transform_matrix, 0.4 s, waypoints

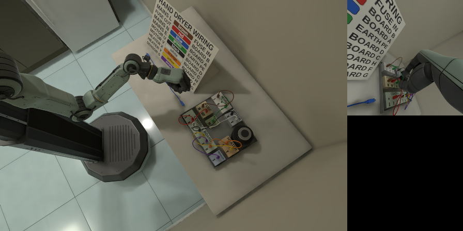R 625 66 1047, 36 -39 -85, 91 -3 40, 9, tips 20 36 149, 21 77 150, 8 52 89, -13 48 80. Base. Camera 620 -349 2045, -5 28 -96, 99 -9 -8
matrix: 0.184 0.915 0.360 0.625 0.922 -0.033 -0.387 0.066 -0.342 0.403 -0.849 1.047; gripper: 0.009; thumb: 0.020 0.036 0.149; index: 0.021 0.077 0.150; middle: 0.008 0.052 0.089; ring: -0.013 0.048 0.080
base: 0.000 0.000 0.000

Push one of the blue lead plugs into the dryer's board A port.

matrix: -0.081 0.923 0.375 0.600 0.694 0.322 -0.643 0.077 -0.715 0.209 -0.667 0.983; index: 0.020 0.077 0.150; middle: 0.008 0.052 0.090; ring: -0.013 0.047 0.081
base: 0.000 0.000 0.001
